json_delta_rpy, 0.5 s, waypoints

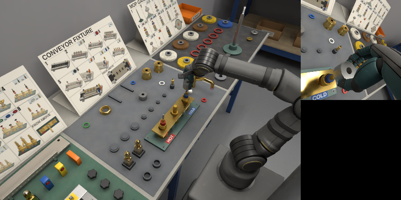R 367 -107 160, 0 0 -100, 67 -74 0, 32, tips 12 17 104, 20 62 105, 6 61 105. Base. Camera 85 541 779, 41 -56 -72, -81 -59 -1

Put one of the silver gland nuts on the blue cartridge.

{"arm": {"position": {"x": 1.0, "y": 0.2, "z": -55.0}, "grip": 0.21, "thumb": {"thumb_x": 2.7, "thumb_y": 26.1, "thumb_z": -8.0}, "index": {"index_x": -2.1, "index_y": -14.0, "index_z": -3.1}, "middle": {"middle_x": -0.2, "middle_y": -12.2, "middle_z": -4.1}}}
